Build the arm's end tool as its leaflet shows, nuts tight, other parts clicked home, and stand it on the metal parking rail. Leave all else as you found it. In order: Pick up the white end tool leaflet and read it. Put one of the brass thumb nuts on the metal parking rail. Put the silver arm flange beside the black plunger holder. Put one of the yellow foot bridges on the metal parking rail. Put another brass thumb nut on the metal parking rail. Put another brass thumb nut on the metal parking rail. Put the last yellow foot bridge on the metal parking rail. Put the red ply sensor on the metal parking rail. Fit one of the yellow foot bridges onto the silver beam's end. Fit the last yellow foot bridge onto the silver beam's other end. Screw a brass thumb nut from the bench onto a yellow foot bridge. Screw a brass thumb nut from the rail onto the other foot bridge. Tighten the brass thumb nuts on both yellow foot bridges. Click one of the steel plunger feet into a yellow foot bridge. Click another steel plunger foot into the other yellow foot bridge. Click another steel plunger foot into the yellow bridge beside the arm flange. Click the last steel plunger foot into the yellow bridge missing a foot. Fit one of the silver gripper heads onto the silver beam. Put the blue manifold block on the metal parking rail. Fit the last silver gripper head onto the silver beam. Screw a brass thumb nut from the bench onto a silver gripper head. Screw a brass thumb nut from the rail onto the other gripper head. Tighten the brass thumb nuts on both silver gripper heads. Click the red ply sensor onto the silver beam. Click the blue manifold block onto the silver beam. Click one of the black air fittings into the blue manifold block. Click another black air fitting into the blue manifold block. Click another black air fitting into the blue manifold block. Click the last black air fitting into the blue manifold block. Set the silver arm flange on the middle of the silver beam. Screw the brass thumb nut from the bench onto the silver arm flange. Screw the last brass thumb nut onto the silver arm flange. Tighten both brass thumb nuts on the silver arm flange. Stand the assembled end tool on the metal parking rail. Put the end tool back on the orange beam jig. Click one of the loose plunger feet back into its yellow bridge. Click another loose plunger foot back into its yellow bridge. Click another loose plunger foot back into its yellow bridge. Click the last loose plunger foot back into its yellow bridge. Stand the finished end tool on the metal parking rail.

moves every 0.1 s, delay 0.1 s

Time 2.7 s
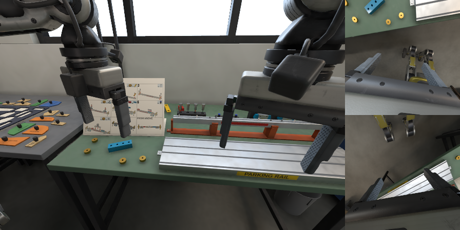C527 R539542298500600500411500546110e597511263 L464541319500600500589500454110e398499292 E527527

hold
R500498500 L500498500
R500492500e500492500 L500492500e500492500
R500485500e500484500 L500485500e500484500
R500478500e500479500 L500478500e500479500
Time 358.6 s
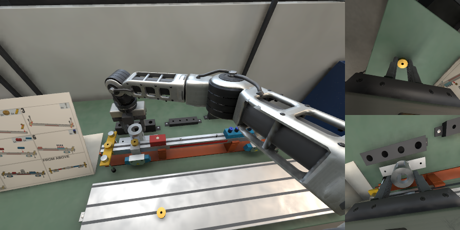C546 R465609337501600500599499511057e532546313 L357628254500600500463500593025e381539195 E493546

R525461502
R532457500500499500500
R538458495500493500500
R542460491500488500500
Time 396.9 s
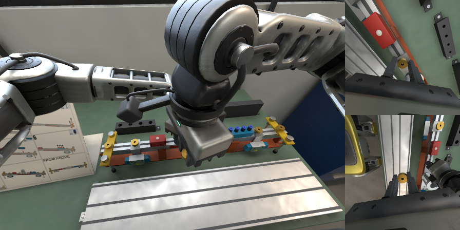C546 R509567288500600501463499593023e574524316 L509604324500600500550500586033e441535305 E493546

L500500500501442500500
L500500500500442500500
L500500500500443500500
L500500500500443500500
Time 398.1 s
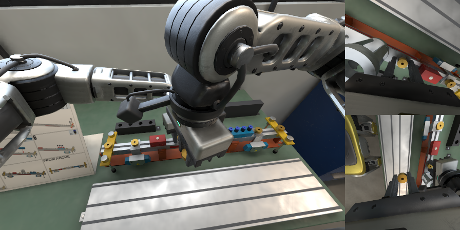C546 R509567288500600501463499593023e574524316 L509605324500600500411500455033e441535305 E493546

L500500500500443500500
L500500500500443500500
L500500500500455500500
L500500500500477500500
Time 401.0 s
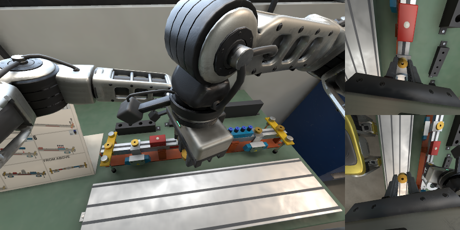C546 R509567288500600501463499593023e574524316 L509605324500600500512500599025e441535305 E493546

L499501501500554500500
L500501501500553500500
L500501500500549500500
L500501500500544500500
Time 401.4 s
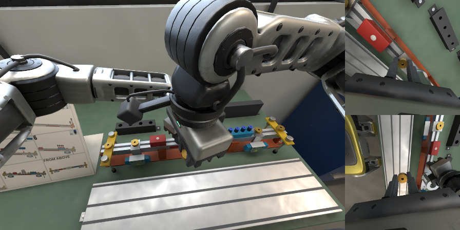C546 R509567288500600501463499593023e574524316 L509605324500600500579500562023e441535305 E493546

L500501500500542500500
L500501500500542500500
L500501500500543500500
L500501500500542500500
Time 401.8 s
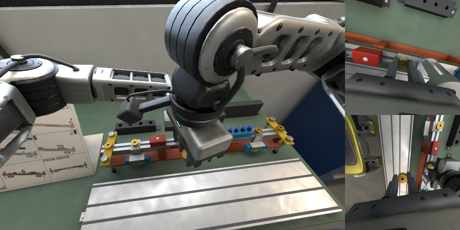C546 R509567288500600501463499593023e574524316 L509605324500600500599500512025e441535305 E493546

L500501500500541500500
L499501500500541500500
L499501500500542500500
L499501500500540500500
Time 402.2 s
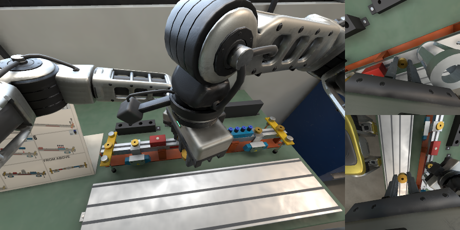C546 R509567288500600501463499593023e574524316 L509605324500600500585500448024e441535305 E493546

L500501501500525500500
L500501501500510500500
hold
R500500501
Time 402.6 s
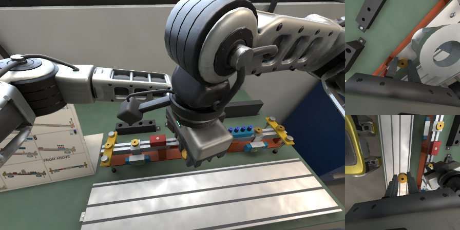C546 R509567288500600501463499593023e574524316 L509605324500600500560500420024e441535305 E493546

L500501501500501500500
L500501501500508500500
L500501501500515500500
L500501501500512500500
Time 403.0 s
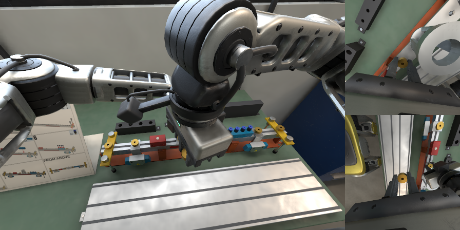C546 R509567288500600501463499593023e574524316 L509605324500600500555500417024e441535305 E493546

hold
hold
L500501501500499500515
L500501501500499500509
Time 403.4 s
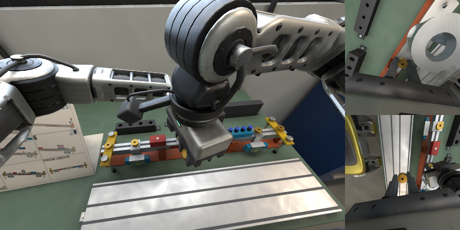C546 R509567288500600501463499593023e574524316 L509605324500600500546500411023e441535305 E493546

hold
hold
L500500500
L500496500
L499491499
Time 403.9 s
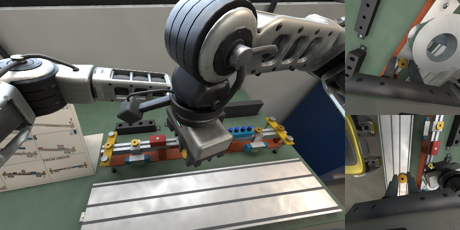C546 R509567288500600501463499593023e574524316 L509605324500600500546500411032e441535305 E493546

L495484498500497500500
R501500501500499500500 L488480496500494500513
R505500506500494500500 L474480491500486500500
R511500513500488500500e519499494 L459483485500479500500
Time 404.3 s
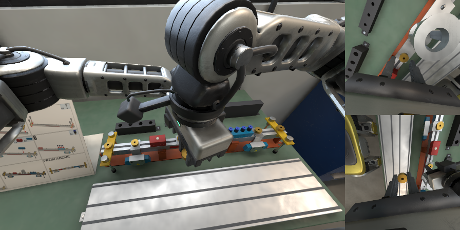C546 R509567288500600501463499593023e575524316 L506599323500600500550500413045e437532304 E493546

R521500524500478500500e533499489 L447486482500473500500e448486484
R529499534500469499500e541506485 L442487480499470500500
R535500540500463499500e542512482 L440488479499469500500
R537500542500460500500 L439489478499469500500
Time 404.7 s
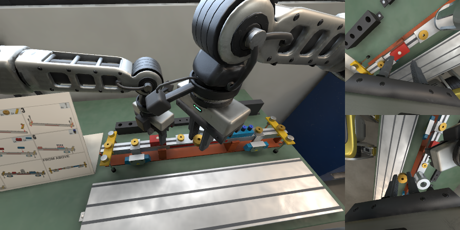C546 R518566298500600500436499577023e587525312 L486591316500600501578500437045e416525298 E493546

R538500543500459500500 L439489478499469501500
R538501543501459499500 L440489479499469501500
R535505540501458499500e522498482 L442489480500470500500
R530512535501458499500e518500485 L446490481499472500500
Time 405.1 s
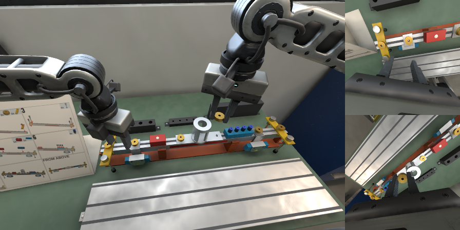C546 R533566316499600500404499529023e602531303 L460587307500600500598500478045e393523281 E493546

R521525524501459500500e513509489 L459492485499478501500
R512540514500459500500e507516493 L473495491499486501500
R505548507500460500500 L487498496499493501500
R501548502500464500500 L495500498
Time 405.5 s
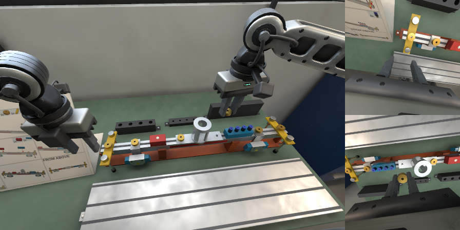C546 R543577327499600500405499469023e608533298 L442583300500600500599500510045e380524264 E493546

R500537499501473500500
R499524499501482500500 L500500500500500500500
R499511499500491500500
R499503500
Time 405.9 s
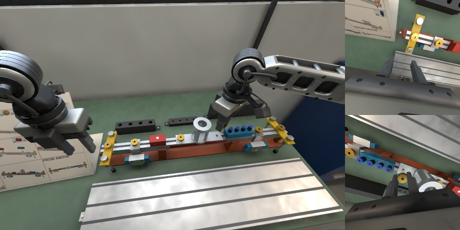C546 R543593327500600500426500433023e609540297 L441583300500600500599500512045e379524263 E493546

R500500500
hold
R500501500500500500500
R500504500500498500500
R499508500500497500500
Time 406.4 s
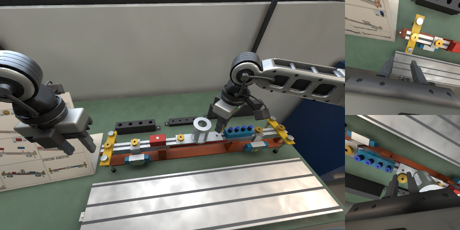C546 R543594328500600500428500431023e609540297 L441583300500600500599500512045e380524263 E493546

R499513500500496500500
R499516500501495500500
R499515500501496500500
R499512500500498500500
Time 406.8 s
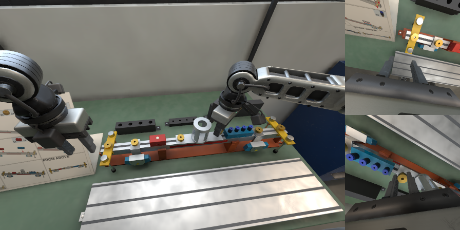C546 R543600327500600500432500426023e608542297 L441583300500600500599500512045e380524263 E493546

R500508500
R500504500
hold
R500500500
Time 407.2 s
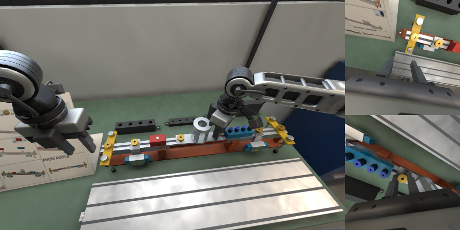C546 R543603327500600500433500426023e608544297 L441583300500600500599500512045e380524263 E493546

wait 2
R500500500500524500500
R500500500500547500500
R500500500500557500500
R500500500500558500500
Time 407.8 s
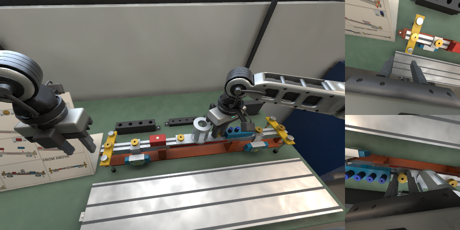C546 R543603327500600500408500461023e608544297 L441583300500600500599500512045e380524263 E493546

R500500500500558500500e500500500
R500500500500558500500
R500500500500558500500
R501500500500558500500
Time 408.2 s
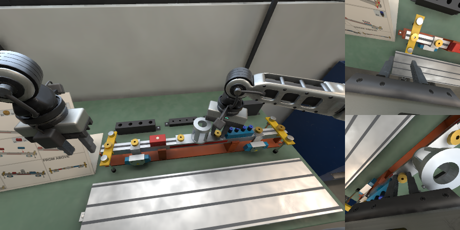C546 R543603327500600500406500535023e608545296 L441583300500600500599500512045e380524263 E493546

R501500500500558500500
R501501500500558500500
R501501500500558500500
R501501500500558500500 L500500500
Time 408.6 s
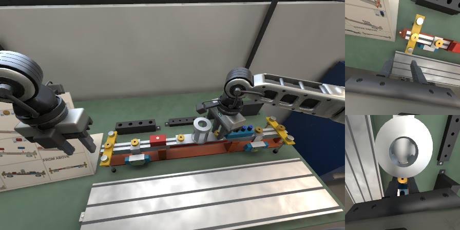C546 R543603328500600500475500597023e608547296 L441583300500600500599500512045e380524263 E493546

R501501500500558500500e500501500
R501501500500558500500
R501501500500558500500
R501501500500558500500
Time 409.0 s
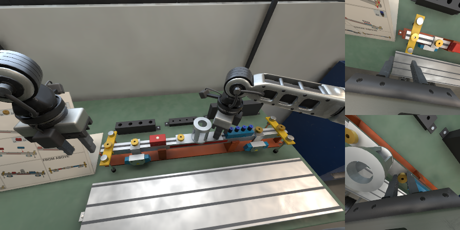C546 R543603328500600500557500582023e608548296 L441583300500600500599500512045e380524263 E493546

R501501500500558500500
R501501499500558500500
R501501499500558500500
R501501499500558500500
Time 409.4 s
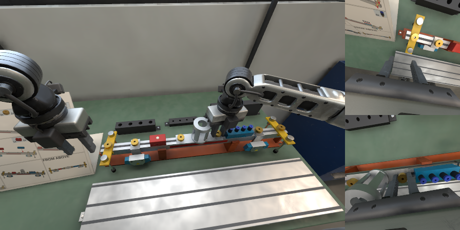C546 R543603328500600500599500511023e607550296 L441583300500600500599500512045e380524263 E493546

R501501499500558500500e500502499
R501501499499558500500
R501501499499558500500
R500501499500558500500
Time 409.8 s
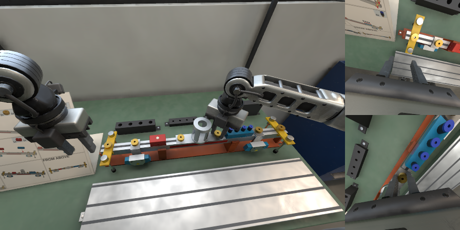C546 R543603328500600500574500432023e607552295 L441583300500600500599500512045e380524263 E493546

R500501499500557500500
R500501499500554500500
R500501500500534500500
R500501500500513500500
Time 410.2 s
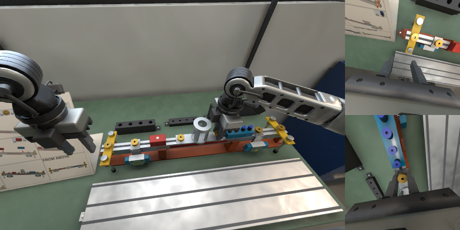C546 R543603328500600500510500401023e607555295 L441583300500600500599500512045e380524263 E493546

hold
hold
R500501500500499500514
R500501500500499500510
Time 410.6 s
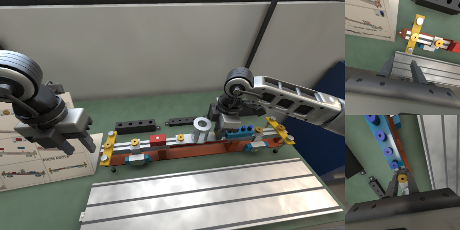C546 R543603328500600500498500400026e607555295 L441583300500600500599500512045e380524263 E493546

hold
hold
R500499500500496500500
R500499500500477500500
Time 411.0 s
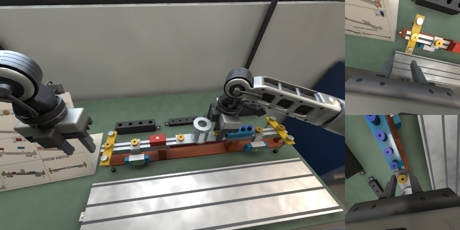C546 R543603328500600500500500400033e607555295 L441583300500600500599500512045e380524263 E493546

R500500500500455500500
R500500500500445500500
R500500500500443500500e501492502
R500500500500443500500
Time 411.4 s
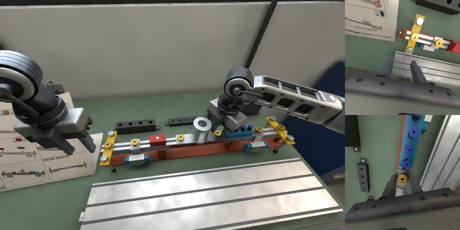C546 R543603328500600500559500420033e607554295 L441583300500600500599500512045e380524263 E493546

R500499500500443500500
R500499500500443500500
R500500500500443500500
R500501500500443500500
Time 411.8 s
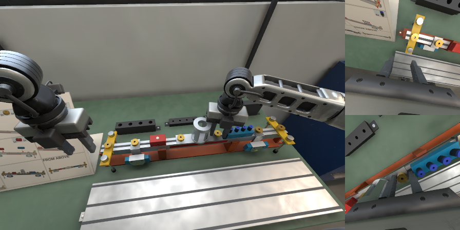C546 R543603328501600500600499491033e607551295 L441583300500600500599500512045e380524263 E493546

R500500500500443500500
R500499500500443500500
R500500500500443500500
R500500500500443500500e501494501
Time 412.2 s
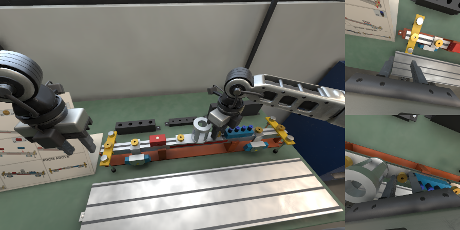C546 R543603328500600500573499568033e607550296 L441583300500600500599500512045e380524263 E493546

R500500500500443500500
R500500501500443500500
R500500500500443500500
R500500500500443500500
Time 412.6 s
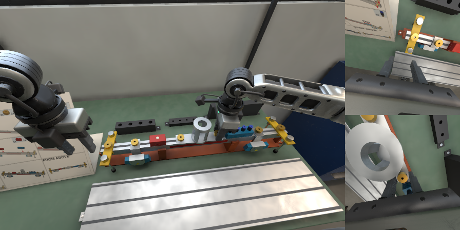C546 R543603328500600501497500600033e608548296 L441583300500600500599500512045e380524263 E493546

R499500500500443500500
R500500500500443500500
R500500500500443500500e500495501
R500500500500443500500
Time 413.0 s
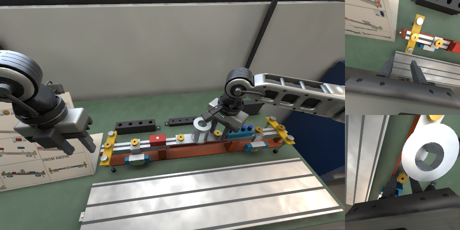C546 R543603328500600501424499565033e608547296 L441583300500600500599500512045e380524263 E493546

R500500500500443500500
R500500500500443500500
R500500500500443500500
R500500500500443499500
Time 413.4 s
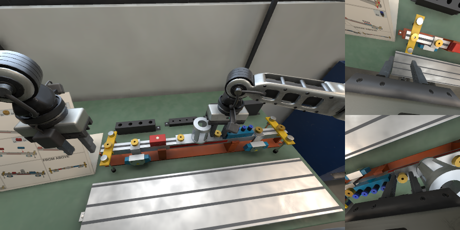C546 R543603328499600500401499486033e608545296 L441583300500600500599500512045e379524263 E493546

R500500500500447499500e500494502
R500500500500466500500
hold
R500500500500498500500
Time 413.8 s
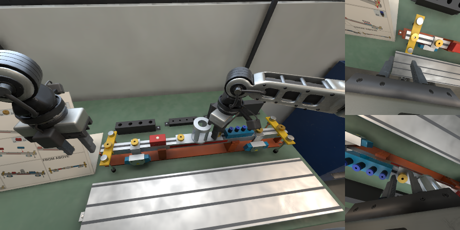C546 R543603328500600500427500431033e608543297 L441583300500600500599500512045e380524263 E493546

hold
hold
R500500500500500500467
hold
hold
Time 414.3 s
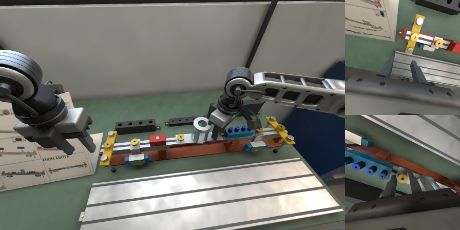C546 R543603328500600500428500431032e608543297 L441583300500600500599500512045e380524263 E493546

hold
R500500500500504500500
R500500500500524500500
R500500500500545500500
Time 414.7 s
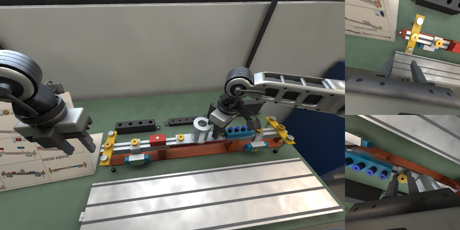C546 R543603328500600500424500436023e608543297 L441583300500600500599500512045e380524263 E493546

R500500500500555500500
R500500500500557500500
R500500500500558500500
R500500500500558500500
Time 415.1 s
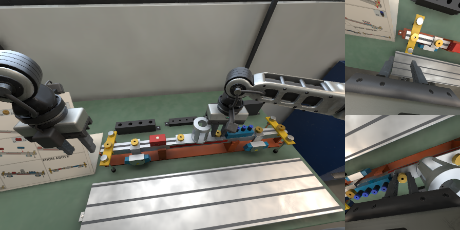C546 R543603327500600500401500510023e608545297 L441583300500600500599500512045e380524263 E493546

R501500500500557500500
R501500500500557500500e499501500
R501500500500558500500
R501500500500558500500
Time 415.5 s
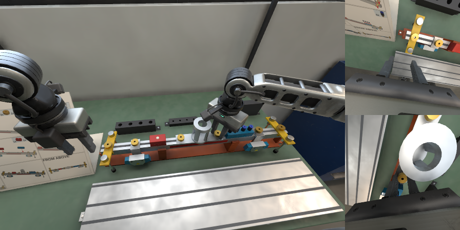C546 R543603328500600500442500581023e608547296 L441583300500600500599500512045e380524263 E493546

R501500500500558500500
R501500500500557500500
R501500500500557500500
R501500500500558500500
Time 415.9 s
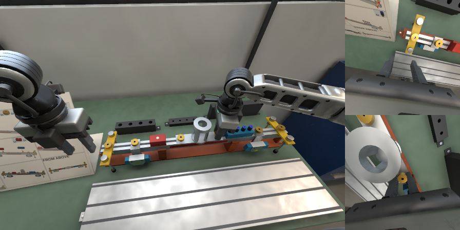C546 R543603328500600500522500597023e608548296 L441583300500600500599500512045e380524263 E493546

R501500500500558500500e501501499
R501500500500558500500
R501500500500558500500
R501500499500557500500
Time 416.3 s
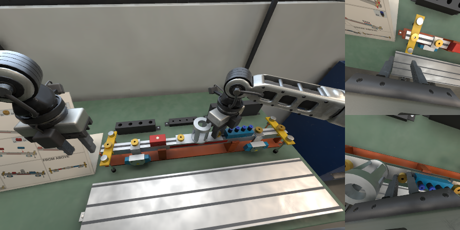C546 R543603328500600500588500547023e607549296 L441583300500600500599500512045e380524263 E493546

R501500499500557500500
R501500499500557500500
R501500499500558500500
R500500499499558500500e499502500
